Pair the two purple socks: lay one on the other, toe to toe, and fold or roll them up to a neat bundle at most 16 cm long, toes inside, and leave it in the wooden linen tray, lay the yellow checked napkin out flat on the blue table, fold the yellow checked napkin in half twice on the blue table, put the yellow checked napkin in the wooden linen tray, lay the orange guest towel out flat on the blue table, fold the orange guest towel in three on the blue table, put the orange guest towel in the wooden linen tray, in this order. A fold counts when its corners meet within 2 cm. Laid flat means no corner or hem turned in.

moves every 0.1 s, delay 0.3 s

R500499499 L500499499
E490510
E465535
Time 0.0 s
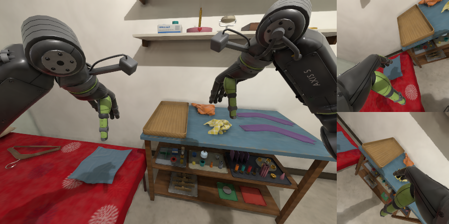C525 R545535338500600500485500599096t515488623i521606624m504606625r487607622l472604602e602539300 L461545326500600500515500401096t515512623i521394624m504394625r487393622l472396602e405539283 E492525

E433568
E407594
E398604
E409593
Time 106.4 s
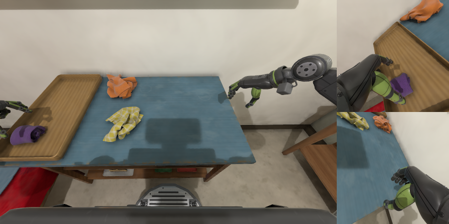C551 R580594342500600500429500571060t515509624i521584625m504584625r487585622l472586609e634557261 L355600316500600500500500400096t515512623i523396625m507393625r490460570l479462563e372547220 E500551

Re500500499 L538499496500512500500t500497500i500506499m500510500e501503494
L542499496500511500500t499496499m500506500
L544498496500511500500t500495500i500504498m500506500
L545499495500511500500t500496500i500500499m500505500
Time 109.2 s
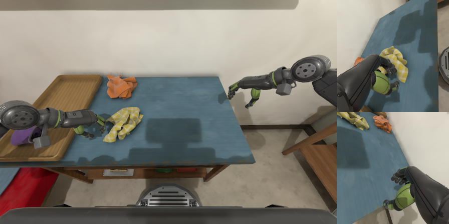C551 R580595342500600500429500571060t515509624i521584625m504584625r487585622l472586609e634558261 L430611311500600500423500436027t515474624i523432626m506432625r490460566l478461559e370549235 E500551

L504508502500505500500
L505512503500506501500
L506514504500506501500
L507515504500506500500
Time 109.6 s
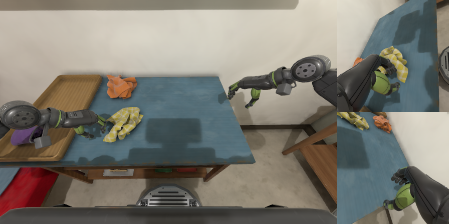C551 R580595342500600500429500571060t515509624i521584625m504584625r487585622l472586609e634558261 L431613312500600500421500439029t515475625i523431626m506431625r490460566l478461559e370549237 E500551

L507514504500506500500
L505512503500505500500
L503511502500505500500
L501509501
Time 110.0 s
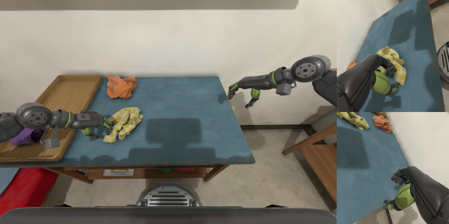C551 R580595342500600500429500571060t515509624i521584625m504584625r487585622l472586609e634558261 L434619314500600500415500447029t515475625i523431626m506431625r490460566l478461559e371551243 E500551

L500507500
L500506499
L500506499
L500506499
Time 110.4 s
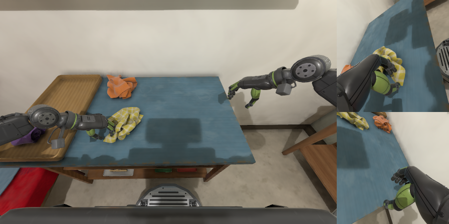C551 R580595342500600500429500571060t515509624i521584625m504584625r487585622l472586609e634558261 L434623314500600500414500450029t515475625i523431626m506431625r490460566l478461559e371553246 E500551

L500505500
L500504500
L500503499
hold
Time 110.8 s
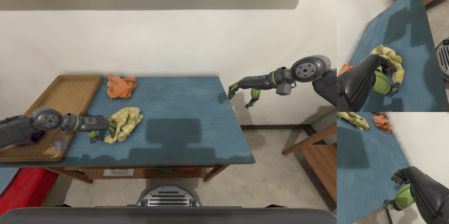C551 R580595342500600500429500571060t515509624i521584625m504584625r487585622l472586609e634558261 L434626314500600500414500450029t515475625i523431626m506431625r490460566l478461559e371553247 E500551

L500501499i501499500
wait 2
Lt500498500i500501500m500500501
Lt500495499m500501500
L501501499t500491498i499503499m500503499r500500498l501500498
Lt500498500i500501500m500501500r499500500l501500500
Lt500495499i500503500m500502500r500500499l500500499
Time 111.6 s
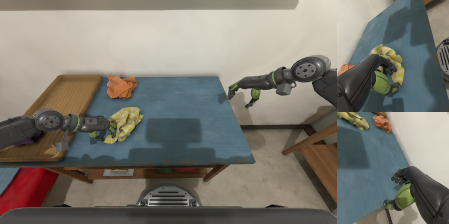C551 R580595342500600500429500571060t515509624i521584625m504584625r487585622l472586609e634558261 L434626315500600500414500449028t515475625i524432625m506432625r490460566l478461559e371553247 E500551

L500500499t501492498i500505499m500504499r500500497l500500498
Lt501488497i499506499m500506499
Li499505499m500505499r500500497l501499497
L501500500t500494498i499504499m500504499r500500497
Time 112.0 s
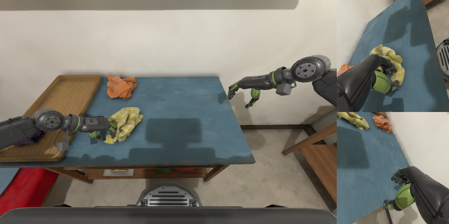C551 R580595342500600500429500571060t515509624i521584625m504584625r487585622l472586609e634558261 L435627315500600500414500449019t515468624i524434625m506434625r490460565l479461559e371553247 E500551

Lt500496499i500504499m500503499l501499498
L501499500r500500497l500500498
L501499500m500502500l500500498
Lt500497499i500503500m500502500r500499497l500500498
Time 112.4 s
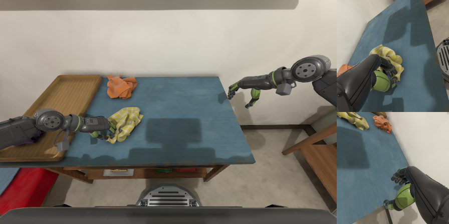C551 R580595342500600500429500571060t515509624i521584625m504584625r487585622l472586609e634558261 L435627315500600500414500449002t516458621i523440624m506441623r490460560l479460555e372554248 E500551

L501500501t501496499l500499498
Li499504499m500502500
Lt501495499m500502500r499499499l500499499
Li499504499l500499499
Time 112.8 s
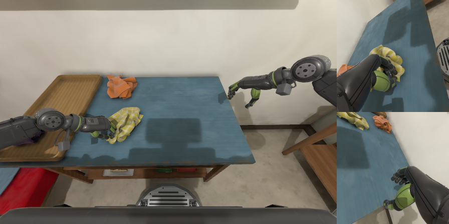C551 R580595342500600500429500571060t515509624i521584625m504584625r487585622l472586609e634558261 L436627315500600500414500450001t515457621i523441624m506443623r490459557l479460552e372554248 E500551

Lm500502500r500498499
L501500500i500505499m500502499
Lt501494498m500503499
Li499505498
hold
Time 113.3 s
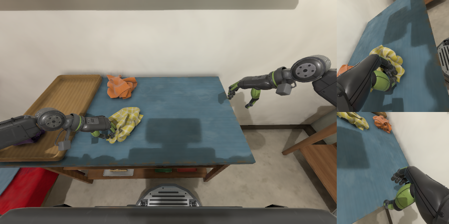C551 R580595342500600500429500571060t515509624i521584625m504584625r487585622l472586609e634558261 L436627315500600500414500449000t515457622i523441625m506444623r490457556l478458551e372554248 E500551

Li499505498
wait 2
L500496499
L500492499
L500489500i499505499
L499488500
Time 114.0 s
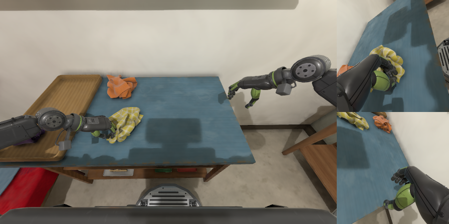C551 R580595342500600500429500571060t515509624i521584625m504584625r487585622l472586609e634558261 L436626315500600500414500450000t515457622i523442624m506445623r490457556l478458551e372554248 E500551

L499487500
L500487499t501494498
L501489499m500502499
L500491499
